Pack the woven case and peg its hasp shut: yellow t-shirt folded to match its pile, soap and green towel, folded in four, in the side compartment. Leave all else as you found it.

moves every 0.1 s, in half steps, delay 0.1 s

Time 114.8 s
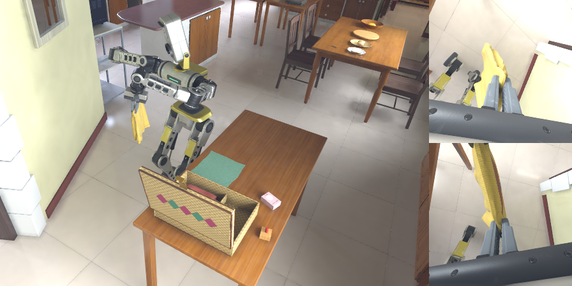C537 R416738655481595475402483508006e375700716 L415737622483598505402483508007e491710622

B513500501
B525500501
R496502496 B537500500
B546500500
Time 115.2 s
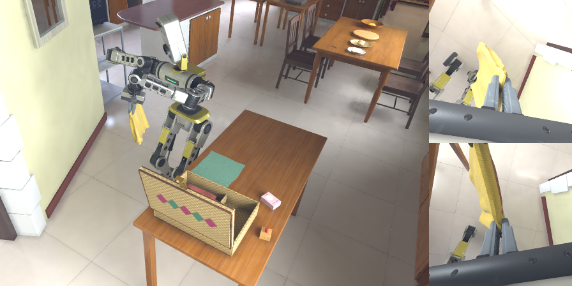C537 R412737649481595475402482507006e372700712 L411737616483598505402483507007e488710618

B554500500
B559500500
B563500500
B565500500
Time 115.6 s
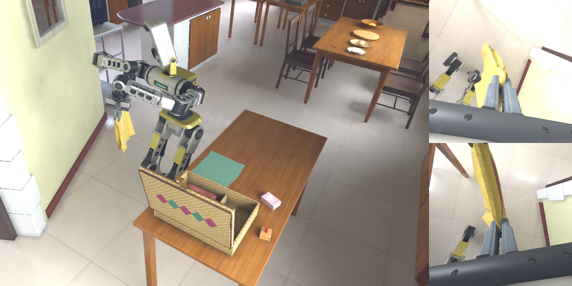C537 R397737630481595475402482507006e358700694 L395737597483598505402483507007e474710600

B566500500
B563500500
B559500500
B552500500
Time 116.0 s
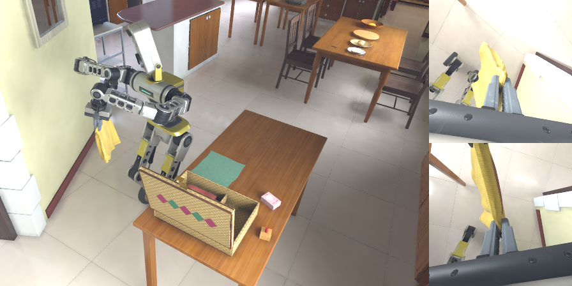C537 R379738608481595476402483507006e340700672 L377737575483598505402483507007e456710578

B545500500
B535500500
B525500500
B514500500
